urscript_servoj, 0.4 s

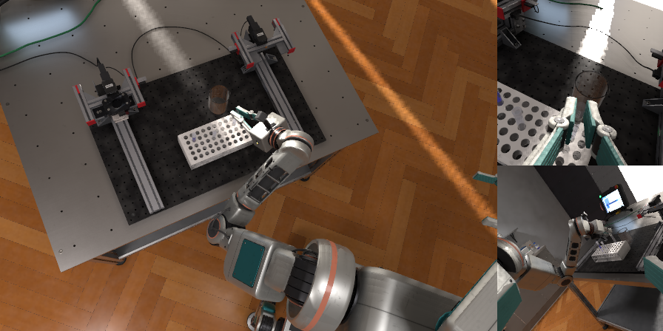R joints 27 27 -4 120 -95 94 -43, 428 -106 351, -7 99 -7, 92 4 -39, 144. L joints 9 35 3 129 110 143 -2, 481 592 168, 38 72 -58, 88 -47 0, 12. Torso joints 303. Camera -19 539 1300, 30 -3 -95, 33 -93 13
servoj([0.4753, 0.4755, -0.0785, 2.1001, -1.6633, 1.6441, -0.7580]) # right
rq_move(0) # right
servoj([0.1626, 0.6060, 0.0564, 2.2547, 1.9279, 2.4921, -0.0395]) # left
rq_move(235) # left
set_torso([0.303])

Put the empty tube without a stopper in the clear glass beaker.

servoj([0.4768, 0.4752, -0.0792, 2.1010, -1.6641, 1.6437, -0.7557]) # right
servoj([0.3939, 0.5520, 0.1709, 2.0868, 1.9598, 2.4757, -0.2694]) # left
rq_move(238) # left
